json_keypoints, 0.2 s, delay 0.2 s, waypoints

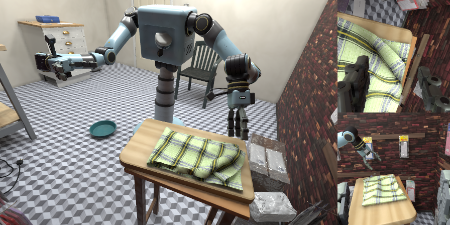R 655 20 981, 0 100 9, 100 0 -1, 104. L 527 571 847, 44 34 -83, 77 33 54, 64. Camera 996 544 1174, -75 -38 -54, -49 87 7
{"right": {"points": [654.2, -99.5, 970.4, 592.5, 20.2, 981.1, 716.5, 19.9, 980.3]}, "left": {"points": [474.5, 530.5, 947.3, 559.6, 584.9, 870.0, 494.5, 557.0, 824.5]}}

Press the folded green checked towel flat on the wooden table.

{"right": {"points": [653.6, -99.0, 970.2, 592.2, 20.8, 981.1, 716.2, 20.2, 980.4]}, "left": {"points": [486.4, 532.1, 944.4, 564.8, 585.0, 863.3, 513.3, 562.4, 826.5]}}
